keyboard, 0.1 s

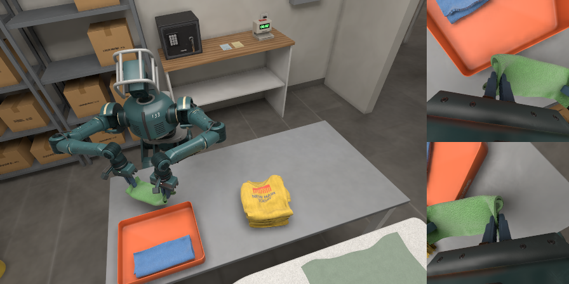R -469 898 716, 17 98 -13, -91 21 36, 7. L -293 891 640, -11 99 -5, -92 -8 38, 8. Base. Camera 1818, -6 68 73, 100 9 0

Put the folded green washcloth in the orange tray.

R> d2 f1 s15 k1 q4 x2 L> d5 s5 k1 q4 x4
